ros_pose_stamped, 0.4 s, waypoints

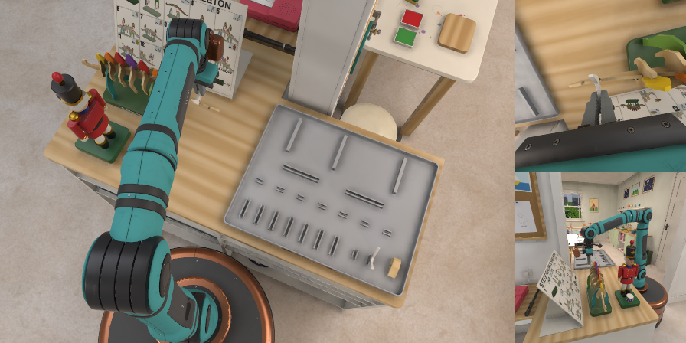R 633 189 160, 0 0 -100, -1 100 0, 5. Base. Camera 135 -189 1146, 32 13 -94, 39 -92 1
pose: {position: {x: 0.6334, y: 0.1885, z: 0.1597}, orientation: {x: 0.007, y: -1.000, z: 0.001, w: 0.001}}
gripper: {position: 0.0052}
base: {forward: 0.0000, left: 0.0000, turn_left: 0.000}

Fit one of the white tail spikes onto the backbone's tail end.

pose: {position: {x: 0.6332, y: 0.1896, z: 0.1517}, orientation: {x: 0.006, y: -1.000, z: 0.001, w: 0.001}}
gripper: {position: 0.0000}
